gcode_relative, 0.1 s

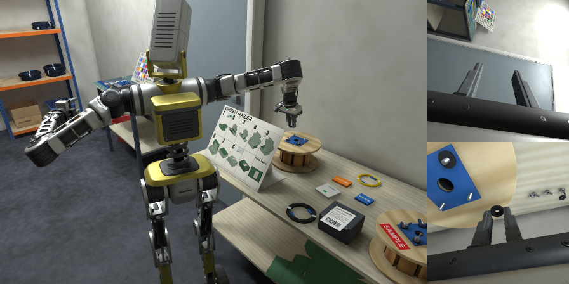R 107 -644 974, 8 -23 -97, 95 31 0, 20. L 418 394 1129, 91 -41 0, 0 0 100, 50. Base. Camera -1119 223 1620, 84 -29 -46, -34 -94 -2

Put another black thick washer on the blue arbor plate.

T1 G91 G1 X-8.9 Y1.1 Z-1.9 A0.0 B0.0 C0.0 S0.0
